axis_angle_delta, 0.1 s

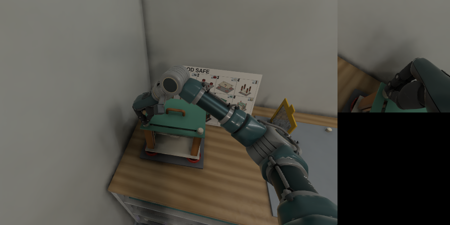R 524 66 247, 0 0 -100, 29 96 0, 0, tips 16 45 123, 25 50 126, 6 44 123, -10 41 62, -22 40 56. Base. Head -2 48. Camera 131 -7 717, 67 -2 -74, -4 -100 0

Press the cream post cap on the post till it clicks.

position: 0.1 -0.1 0.1; rotation: -0.89 0.45 -0.08 0.1; thumb: 0.0 0.2 -0.1; index: -0.2 -0.5 -0.2; middle: 0.0 0.1 0.0; ring: 0.0 0.0 0.0; little: 0.0 0.0 0.0
base: 0.0 0.0 0.0
